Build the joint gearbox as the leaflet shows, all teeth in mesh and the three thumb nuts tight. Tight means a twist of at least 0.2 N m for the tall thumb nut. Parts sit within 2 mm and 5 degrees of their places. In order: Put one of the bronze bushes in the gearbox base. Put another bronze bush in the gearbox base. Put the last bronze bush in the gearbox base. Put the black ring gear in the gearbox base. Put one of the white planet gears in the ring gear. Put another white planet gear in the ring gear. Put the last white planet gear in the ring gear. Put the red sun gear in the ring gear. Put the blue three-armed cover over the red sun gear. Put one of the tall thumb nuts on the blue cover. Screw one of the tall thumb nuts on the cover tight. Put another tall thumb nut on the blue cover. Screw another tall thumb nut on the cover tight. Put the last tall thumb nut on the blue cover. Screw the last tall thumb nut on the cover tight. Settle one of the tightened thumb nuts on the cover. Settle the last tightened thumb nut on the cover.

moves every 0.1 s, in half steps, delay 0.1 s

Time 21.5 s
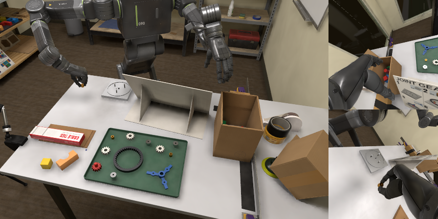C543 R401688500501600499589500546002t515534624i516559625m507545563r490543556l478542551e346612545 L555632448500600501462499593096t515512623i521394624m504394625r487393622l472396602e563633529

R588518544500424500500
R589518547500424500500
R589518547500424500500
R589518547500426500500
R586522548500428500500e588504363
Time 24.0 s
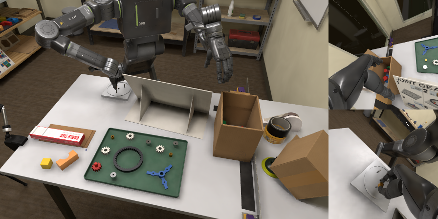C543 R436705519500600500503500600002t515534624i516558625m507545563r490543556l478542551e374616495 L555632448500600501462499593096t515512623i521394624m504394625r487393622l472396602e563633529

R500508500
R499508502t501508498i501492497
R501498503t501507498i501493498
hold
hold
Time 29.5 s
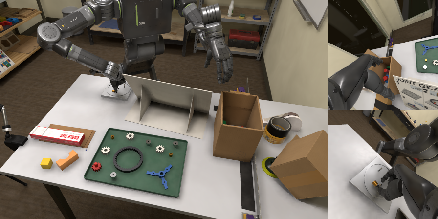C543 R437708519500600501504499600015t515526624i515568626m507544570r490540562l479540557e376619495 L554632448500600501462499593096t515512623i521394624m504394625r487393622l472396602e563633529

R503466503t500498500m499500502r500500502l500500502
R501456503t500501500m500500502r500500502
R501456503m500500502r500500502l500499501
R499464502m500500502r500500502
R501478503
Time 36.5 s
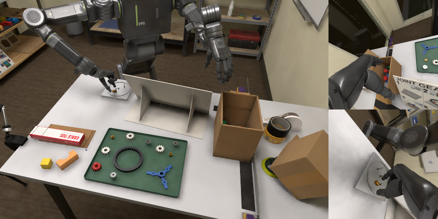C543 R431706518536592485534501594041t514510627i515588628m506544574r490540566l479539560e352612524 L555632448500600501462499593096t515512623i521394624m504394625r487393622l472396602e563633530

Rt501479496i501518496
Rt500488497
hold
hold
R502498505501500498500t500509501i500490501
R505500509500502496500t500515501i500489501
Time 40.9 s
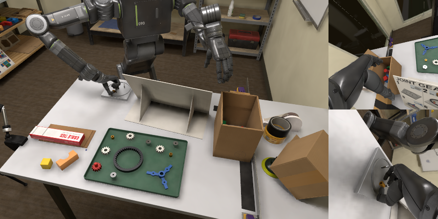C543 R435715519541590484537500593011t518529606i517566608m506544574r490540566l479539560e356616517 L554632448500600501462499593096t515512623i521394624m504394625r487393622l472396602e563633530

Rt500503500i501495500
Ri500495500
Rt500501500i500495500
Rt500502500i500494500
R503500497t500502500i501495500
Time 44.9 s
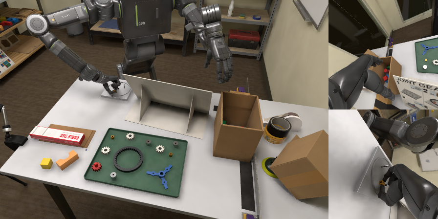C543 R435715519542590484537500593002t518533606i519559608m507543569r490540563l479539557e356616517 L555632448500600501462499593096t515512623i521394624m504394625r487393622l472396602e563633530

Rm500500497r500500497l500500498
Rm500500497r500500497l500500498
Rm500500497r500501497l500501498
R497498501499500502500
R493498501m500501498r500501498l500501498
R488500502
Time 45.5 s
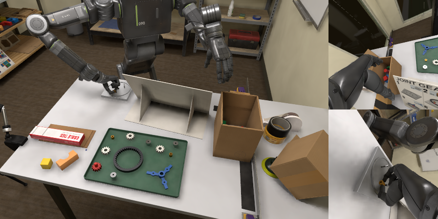C543 R435715519541590484537500593002t518533606i519558608m507544564r490541558l479540553e356616517 L555632448500600501462499593096t515512623i521394624m504394625r487393622l472396602e563633530

R484500502t500504498i500496498r500501499l500501499
R482498501t500503499i500497498m500500502r500501501l500500501
R482498501m500500503
R484498502r500500502l501499502
R486500503m500500502
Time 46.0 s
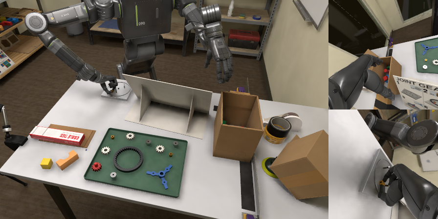C543 R431715519541590484537500593003t517533607i518558608m507544566r490542558l478541553e354615520 L554632448500600501462499593096t515512623i521394624m504394625r487393622l472396602e563633530

hold
hold
hold
Rt500502499i500498499r500500501
Rt500501500i500499500r500500501
Rt500499500i500501500r500500499
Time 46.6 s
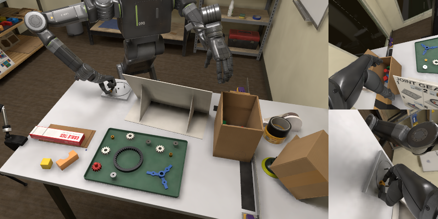C543 R430715519541590484537500593003t517533606i518559608m507544567r490542560l479540554e354615521 L555632448500600501462499593096t515512623i521394624m504394625r487393622l472396602e563633530

R502500501t500498500i500502500r500500499
R502502501t500497501i500502500
Rt500497501i499503500
Rt500497501
Ri500501500
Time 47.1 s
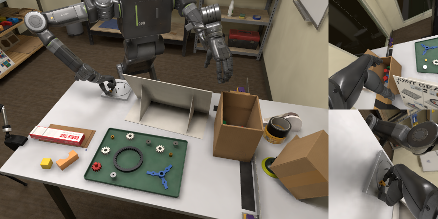C543 R430715519541590483537500593008t517531606i518562608m507544567r490541559l479540554e354615521 L555632448500600501462499593096t515512623i521394624m504394625r487393622l472396602e563633530

Rt501497501
hold
Rt501497501
Rt501498501i500499500m500499503r500499503l500499502
Rt501504501i501494500m500499507r500499507l500499506
Rl500499505
R502500501501502498500i501494499
Rt501499500i500499499
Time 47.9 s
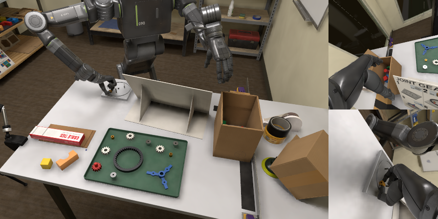C543 R429715519541590483537500593004t517532606i519558609m507543574r490540566l479539559e354615521 L555632448500600501462499593096t515512623i521394624m504394625r487393622l472396602e563633530

R501500503t501501499i500497498m500500499r500500499l500500499
Rt501503498i501495497m500500497r500500497l501500497
hold
Rt501504498i501494497m500500497r500500497l501500497
Rm500500497r500500497
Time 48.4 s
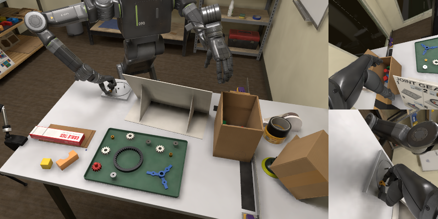C543 R430715519541590483538500593003t517533606i519558609m507543571r491540563l480539557e354615521 L555632448500600501462499593096t515512623i521394624m504394625r487393622l472396602e563633530

Rm500500497l500500498
Rm500500497r499500497l500500498
hold
R501498503500498500500m500500497r500501497l500501498
R501494503
R501492503m500500497r500501498l500501498
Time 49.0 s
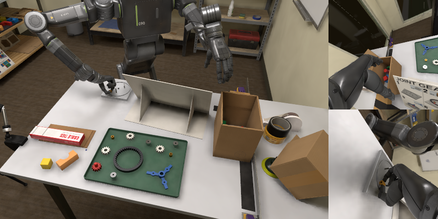C543 R429715519541590484537500593002t517533606i518558609m507543566r490541558l479540553e354615521 L555632448500600501462499593096t515512623i521394624m504394625r487393622l472396602e563633530

R502488501t500502499i501494497m500501498l500501499
R502484501t500500499i501496498m500501500r499501500l500501500
R502480501m500500502r500501501l500500501
R501480503m500500503r500500502l500500502
R501482503t499501499m500500503r500500502
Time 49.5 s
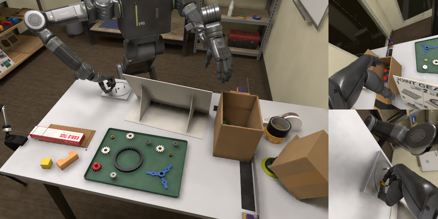C543 R429712519541590484537500593003t518532606i519557608m507544565r490542558l478541552e353613523 L555632448500600501462499593096t515512623i521394624m504394625r487393622l472396602e563633530

R501488503
hold
hold
R500496500501500503500
R496486494504500510500
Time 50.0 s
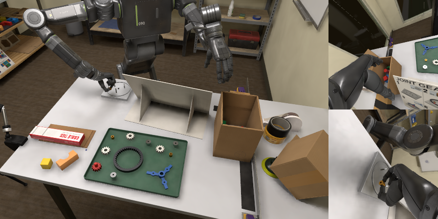C543 R429711519541590484537500593003t517532606i519557608m507544567r490542560l478541554e352613524 L555632448500600501462499593096t515512623i521394624m504394625r487393622l472396602e563633530

R489474485510498523500
R477472467515498543500
R467480454522498558500
R461490446524498568500
R460494443525498571500t500502499i500496498
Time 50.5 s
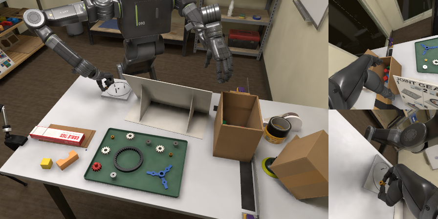C543 R423707513514599495536500593003t517532606i519557608m507544567r490542560l478541554e357615516 L555632448500600501462499593096t515512623i521394624m504394625r487393622l472396602e563633530

R460498445526498569500i500495498m500500499r500500499
R459504447526498569500t500503498i501495497m500500498l500500499e580518409
R458514449525498571500t500503498i501494497m500500497r500501498e590522409
R460522449524498568500r500501498l500501498
R469538459520498558500m500501498r500501498
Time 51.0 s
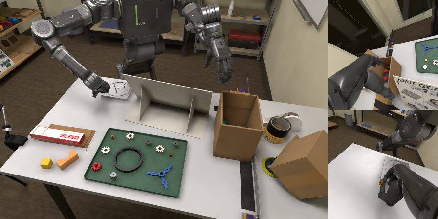C543 R411708500459590516535499594003t517533606i518557609m507544565r490542558l478541553e375620495 L555632448500600501462499593096t515512623i521394624m504394625r487393622l472396602e563633530

R479546472515498543500
R487544488509498525500
R494530498504500512500
R499516502
R501508503t500501499i501496498
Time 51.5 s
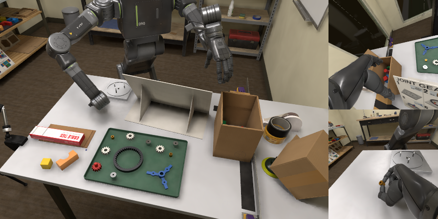C543 R406717496438574524535499594003t517533607i518557608m507545563r490543557l478542551e387628489 L555632448500600501462499593096t515512623i521394624m504394625r487393622l472396602e563633529

R501504503t500500499i501497498m500499502r500499501l501499501
Rm500499503r500499502l501499502
Rr500499503l501499502
Rt500501499m500500502
hold
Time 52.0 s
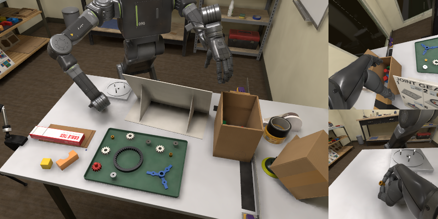C543 R406718496438574524534499594003t517532606i519557608m507544567r490542560l479540554e387628489 L555632448500600501462499593096t515512623i521394624m504394625r487393622l472396602e563633530

hold
R502502501
R502508501497498501500
R501510503
R501508503
R501506503
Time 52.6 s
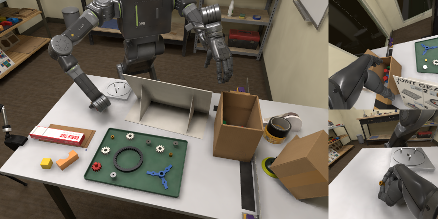C543 R406720496437574522534500594003t517532606i519557608m507544567r490542560l479540554e388629489 L555632448500600501462499593096t515512623i521394624m504394625r487393622l472396602e563633529

R501496503
hold
R499496502
hold
hold
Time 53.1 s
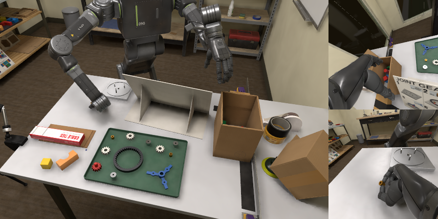C543 R406719496437575522534500594003t517532606i519557608m507544567r490542560l479540554e388629489 L555632448500600501462499593096t515512623i521394624m504394625r487393622l472396602e563633529

hold
R501498503501500498500t500503498i500497499r500500499
R501498503500502496500m500500499
R501500503499502493500
R501502503499502493500t500501499
R499502502m500500501
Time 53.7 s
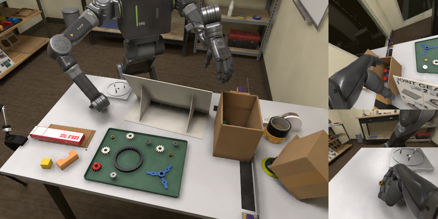C543 R406720496440577523534499594002t517533606i518557609m507544566r490542559l479540554e386629490 L555632448500600501462499593096t515512623i521394624m504394625r487393622l472396602e563633529

R499502502r500500501l500500501
hold
Rt500502498i501496498
R501498503m500500499r500500499l500500499
Rl500501499
Rm500500498r500501498
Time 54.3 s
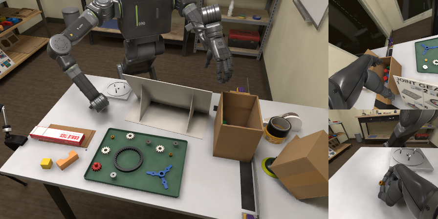C543 R406720496441578523535499594002t517533606i519557608m507544567r490541560l479540554e386629490 L555632448500600501462499593096t515512623i521394624m504394625r487393622l472396602e563633529

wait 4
R502500501
hold
R503502499
R504502500i501495498
Rt500503498l500500499
R504502500m500501499r499500498
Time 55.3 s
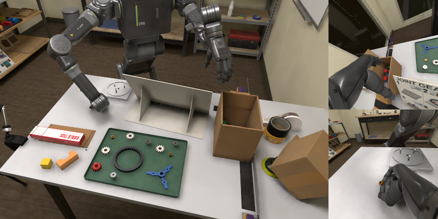C543 R406721495441578523535499594002t517533606i519557609m507544565r490542558l479541553e387630490 L555632448500600501462499593096t515512623i521394624m504394625r487393622l472396602e563633529

Rm500501498
Ri500495497l499501499
hold
hold
R501498503500500500500
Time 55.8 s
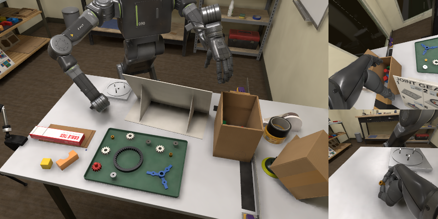C543 R407721495441578523534499594003t517533606i518557608m507545563r490542556l478542551e387630490 L555632448500600501462499593096t515512623i521394624m504394625r487393622l472396602e563633529

hold
hold
hold
R501498503500500500500
hold
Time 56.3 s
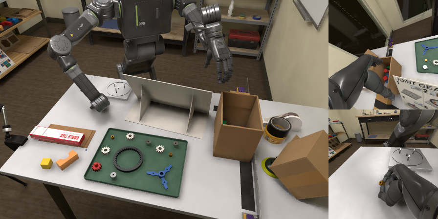C543 R407721495442578522534498594003t517533606i518557608m507545563r490542556l478542551e387630490 L555632448500600501462499593096t515512623i521394624m504394625r487393622l472396602e563633529

hold
hold
Ri501496498
R499498502499500502500t500501499i500499499
R499498502499500504500t500499500i500501500
Rt500498500i500501500
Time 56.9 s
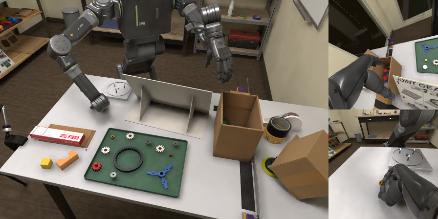C543 R407721495442578522534499594003t517533606i518558609m507545563r490542556l478542551e387629490 L555632448500600501462499593096t515512623i521394624m504394625r487393622l472396602e563633529

Rt500497501i500502500
R499500502t500497501i500502500
Rt500494501i499507500m500499502r500499501l500499501
Rt500492499i499510499m500499505r500499504l500500503
Rt500495499m500498507l500499505
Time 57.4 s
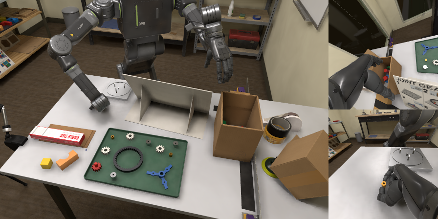C543 R407721495441578522534499594014t517526607i517566608m507544566r490541558l478541552e387629490 L555632448500600501462499593096t515512623i521394624m504394625r487393622l472396602e563633529

Rt500499499m499499507r500499507l501497507
Ri500501500m499500505l501498508
Rm500501503r500499504l500500507
Rr500500502l500500506
R501498503m500500501
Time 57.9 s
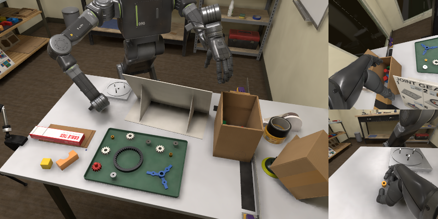C543 R407720495442578522535499594017t517524606i517570608m506544573r490540566l479539561e386629490 L555632448500600501462499593096t515512623i521394624m504394625r487393622l472396602e563633529

R500494504500500500500l500500503
R499478504493500484500
R496458505484502464500l499501500
R491442505477502445500l500501498
R491440507475504438500l500501497
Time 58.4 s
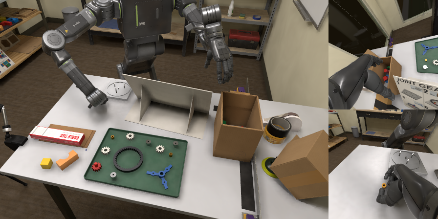C543 R407715495459590516535500594017t517525606i517570608m506544574r490540566l479539563e374622497 L555632448500600501462499593096t515512623i521394624m504394625r487393622l472396602e563633529

R493448506476504441500
R497462503480502449500l500500498
R497476501483502461500
R499486502488502471500
R499492504493502484500
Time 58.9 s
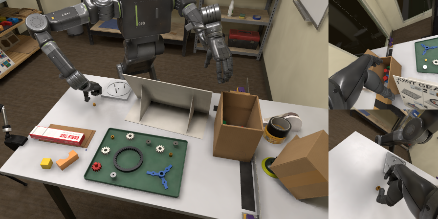C543 R407707495496600500538501593017t517525606i517570608m506544574r490540566l479539560e358615514 L555632448500600501462499593096t515512623i521394624m504394625r487393622l472396602e563633530

R500496504499500493500
hold
hold
hold
Rt500499501i500501502m500500501
Rt501494509i500508511m500501512
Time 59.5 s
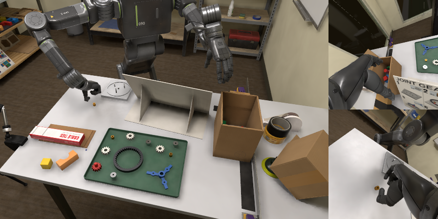C543 R407707495499600500538500593017t517524606i517570608m506543574r490540566l479539560e357615515 L555632448500600501462499593096t515512623i521394624m504394625r487393622l472396602e563633529

Rt502481517i501521517m499513534
Rt499471515i504528513m499544546
Rt498472507i505524504m501557535
Rt498483500i505512499m501544514
Rt499493499i503504499m501523502
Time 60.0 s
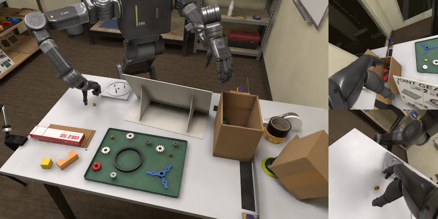C543 R407707495499600500538500593096t516490624i522605625m506598626r490540566l479539560e357615515 L555632448500600501462499593096t515512623i521394624m504394625r487393622l472396602e563633529

Rm500509499
hold
R502498501t499505501i500494501m500494500
R505500498t499511501i500488501m500488500
R508502497t499515501i500488500m500488500
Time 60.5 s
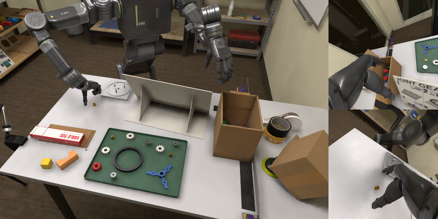C543 R407707495499600500538500593089t515494624i523598626m506599625r490540566l479539560e357615515 L555632448500600501462499593096t515512623i521394624m504394625r487393622l472396602e563633529

R510506497499498497500t500512500i500490500m500488500
R507508499t500511500i500489500m500488500
R504510500t500512500i500488500m500488500
R502514501t500512500i500489500m500488500
R501518503t500510500i500488500m500488500
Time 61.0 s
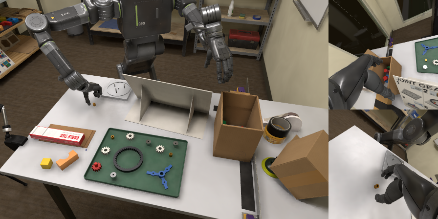C543 R409709494501600500537500593050t515514625i523579626m506580625r490540566l479539560e359616513 L555632448500600501462499593096t515512623i521394624m504394625r487393622l472396602e563633529

R501522503t500509500i500488500m500488500
R500522504t500509500i500494500m500495500
R499520502t500503500i500496500m500495500
R499516502t500504500
R501512503t501504499i500496499m500497499l500500499
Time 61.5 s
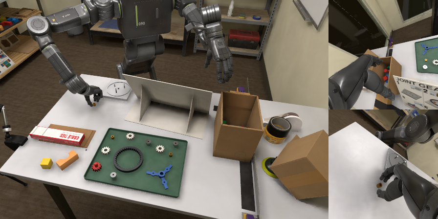C543 R408715494501600500537500593028t515524625i523568626m506568626r490540566l479539560e360618511 L555632448500600501462499593096t515512623i521394624m504394625r487393622l472396602e563633529

R501506503t500502500i501500500m501500500
R501502503
Ri500501500
Rl500500501
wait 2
R501498503500502500500t500506500i500496500m500495500
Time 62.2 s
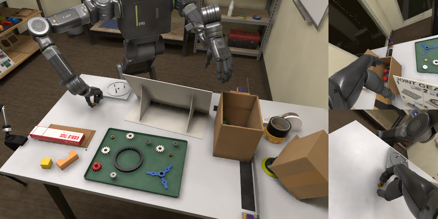C543 R409716494501600500537500593026t515526625i524567625m507568625r490540566l478539560e361618510 L555632448500600501462499593096t515512623i521394624m504394625r487393622l472396602e563633529

R501500503
Rt500506500i500496500m499494500
Rt500505500i500496500m500494500
Rt500505500i500496500m500494500
Rt500505500i500495500m500494500
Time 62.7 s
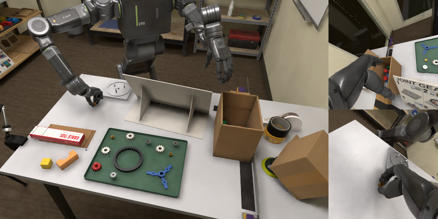C543 R409716494501600500538500593010t515534625i524561625m507559626r490540566l478539560e361618510 L555632448500600501462499593096t515512623i521394624m504394625r487393622l472396602e563633529

Rt500501499i500495500m500499499
Rt500504499i500499500m500498499
Rt501509497i499498499m500496498r500500498l501500498
Rt501511497r500500497
Ri499497498r500500497l501500497
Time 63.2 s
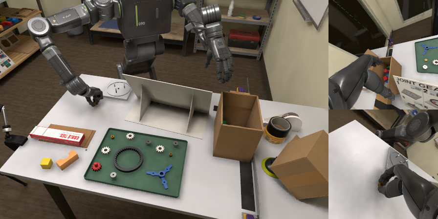C543 R409716494501600500538500593008t515536624i524560626m507558626r490540564l479540558e361618510 L555632448500600501462499593096t515512623i521394624m504394625r487393622l472396602e563633529

R502486501t501508497m499495498r500500497
R502468501i499496499r500500497l500500498
R506438502500498500500t500508498r500500497l500500498
R509410510502496501500
R530406527500490500500i499495498r500501497l501501498
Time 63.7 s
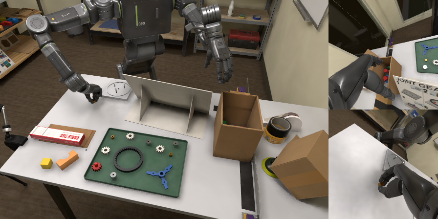C543 R409707494501600500536500593007t516536624i523560626m506557625r490540560l479540555e358615514 L555632448500600501462499593096t515512623i521394624m504394625r487393622l472396602e563633529

R562426555500482500500t500510497i499494498l501501498
R591458580500476500500t500511496m500495498r500501497l500501498e518498473
R605482592502472501500r500501498l500500498e536508448
R599500585502474501500i499494498l500501498
R584514575502478501500t499510497r500501499l500501499
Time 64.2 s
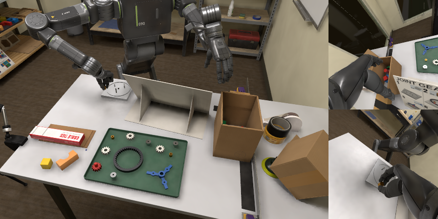C543 R428697511500600500519500598006t516537624i523560625m506557625r490541557l479541552e362615507 L555632448500600501462499593096t515512623i521394624m504394625r487393622l472396602e563633529

R556522553500486500500
R530524532501492498500
R512520513
R503514503
R502506501500500500500
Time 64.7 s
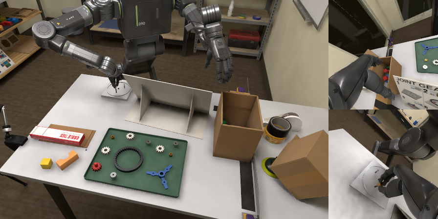C543 R436702518500600501512499599006t515537624i523560625m506556625r490542556l478542551e369620501 L554632448500600501462499593096t515512623i521394624m504394625r487393622l472396602e563633529

hold
hold
hold
R501500503
R500500504
R500502504498500499500
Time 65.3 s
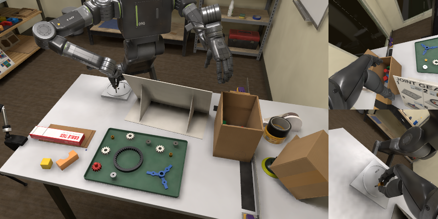C543 R436703518500600501512499599006t515537624i523560625m506556625r490542556l478542551e369620500 L555632448500600501462499593096t515512623i521394624m504394625r487393622l472396602e563633529

R501504503
R501504503
R501502503
hold
hold
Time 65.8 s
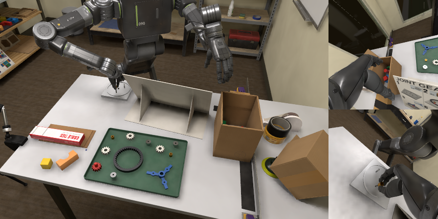C543 R436704518501600500512500599006t515537624i523560625m506556625r490542556l478542551e369620500 L555632448500600501462499593096t515512623i521394624m504394625r487393622l472396602e563633529

Rt501511496m500495497r499501499
R501498503
hold
R503500503
R503502503
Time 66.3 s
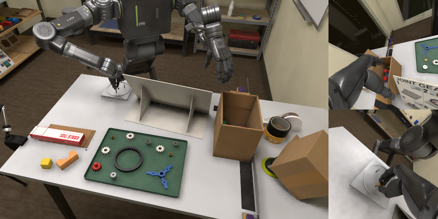C543 R436704518501600500512500599006t515537624i523560625m506556625r490543556l478542551e370620500 L555632448500600501462499593096t515512623i521394624m504394625r487393622l472396602e563633529

R501502503
R499502502
R499502502
R501502503
R501504503
